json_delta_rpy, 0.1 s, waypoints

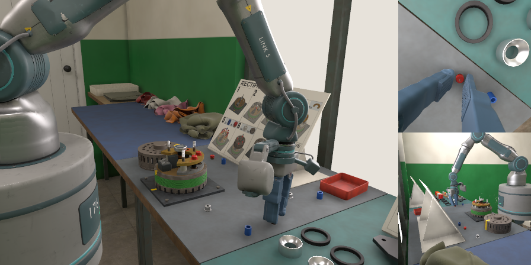R 560 -17 23, -6 -6 -100, -70 -70 9, 20. Camera 328 -632 399, 10 96 -27, 99 -11 0

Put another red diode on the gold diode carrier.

{"arm": {"position": {"x": 0.0, "y": 0.0, "z": -6.0}, "rotation": {"roll": 0.0, "pitch": -0.6, "yaw": 0.0}}}
